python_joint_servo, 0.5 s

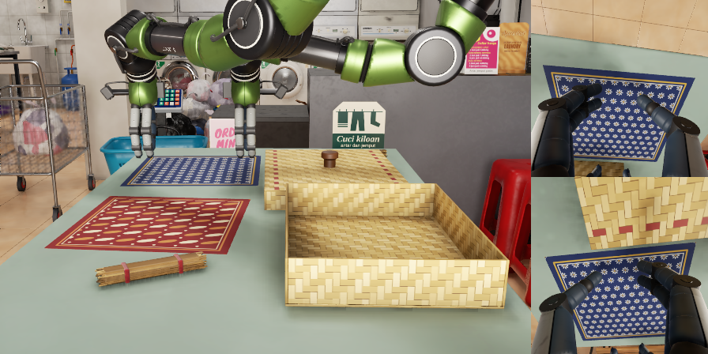R joints -32 25 77 -40 -95 -104, 580 12 848, 0 0 -100, -64 77 0, 49, tips 0 -34 146, 12 32 146, -12 32 146. L joints -2 39 54 32 -67 126, 737 145 849, 0 0 -100, 64 -77 0, 49, tips 0 34 145, 12 -32 146, -12 -32 146. Torso joints 618. Base. Camera -214 871 1088, 63 -73 -25, -76 -65 -1
right.servo_j([-0.566, 0.441, 1.347, -0.696, -1.658, -1.810])
right.gripper.move(0.049)
right.move_thumb(0.000, -0.034, 0.146)
right.move_index(0.012, 0.032, 0.146)
right.move_middle(-0.012, 0.032, 0.146)
left.servo_j([-0.035, 0.685, 0.941, 0.550, -1.178, 2.202])
left.gripper.move(0.049)
left.move_thumb(0.000, 0.034, 0.145)
left.move_index(0.012, -0.032, 0.146)
left.move_middle(-0.012, -0.032, 0.146)
torso.move(0.618)
base.move(0.000, 0.000, 0.000)

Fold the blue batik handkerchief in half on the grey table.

right.servo_j([-0.566, 0.438, 1.285, -0.693, -1.606, -1.768])
right.move_thumb(0.000, -0.033, 0.145)
right.move_index(0.012, 0.033, 0.146)
right.move_middle(-0.012, 0.033, 0.146)
left.servo_j([-0.035, 0.690, 0.868, 0.558, -1.113, 2.167])
left.move_thumb(0.000, 0.033, 0.145)
left.move_index(0.012, -0.033, 0.147)
left.move_middle(-0.012, -0.033, 0.147)
